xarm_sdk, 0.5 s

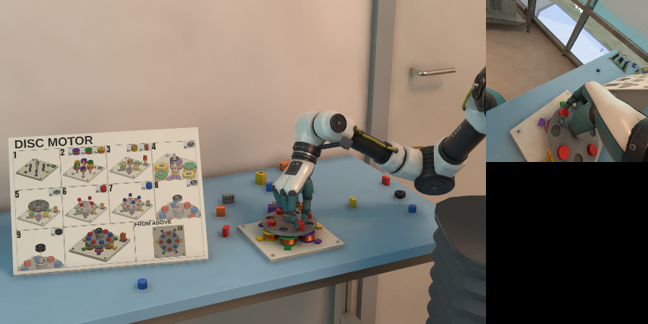R 433 -254 64, -10 12 -99, 64 77 2, 6, tips 16 32 124, 16 61 126, 6 45 63, -10 43 56, -22 42 50. Base. Camera 523 1284 781, 2 -94 -35, -100 -2 -1
arm.set_servo_cartesian([432.7, -253.7, 64.2, 178.6, -9.0, 140.2])
arm.set_gripper_position(54)
arm.move_thumb(16.1, 31.8, 124.0)
arm.move_index(15.9, 61.1, 125.7)
arm.move_middle(6.5, 44.6, 62.8)
arm.move_ring(-10.1, 42.8, 55.6)
arm.move_little(-21.9, 42.0, 50.5)
base.move(0.0, 0.0, 0.0)

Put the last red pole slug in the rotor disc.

arm.set_servo_cartesian([432.9, -253.2, 60.9, 178.6, -9.0, 140.2])
arm.set_gripper_position(0)
arm.move_thumb(16.8, 44.7, 120.1)
arm.move_index(17.5, 47.9, 120.6)
arm.move_middle(6.4, 44.1, 63.4)
arm.move_ring(-10.3, 43.1, 55.2)
arm.move_little(-21.5, 42.0, 50.5)
base.move(-0.1, 0.1, 0.0)
